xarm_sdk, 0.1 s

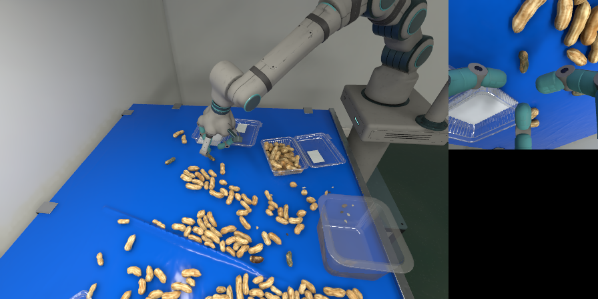R 701 323 854, 27 -9 -96, 92 30 23, 39, tips 0 -34 166, 24 14 159, -24 14 159. Camera 541 916 1384, 14 -73 -67, -99 -14 -5
arm.set_servo_cartesian([700.8, 323.0, 854.2, 166.3, 9.2, 105.7])
arm.set_gripper_position(182)
arm.move_thumb(0.0, -33.5, 166.5)
arm.move_index(23.8, 13.5, 159.5)
arm.move_middle(-24.0, 13.8, 159.4)

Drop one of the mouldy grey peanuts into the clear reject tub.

arm.set_servo_cartesian([703.8, 322.4, 847.9, 165.6, 8.9, 104.9])
arm.set_gripper_position(186)
arm.move_thumb(0.0, -30.3, 160.9)
arm.move_index(25.8, 14.4, 160.9)
arm.move_middle(-26.0, 14.7, 160.9)
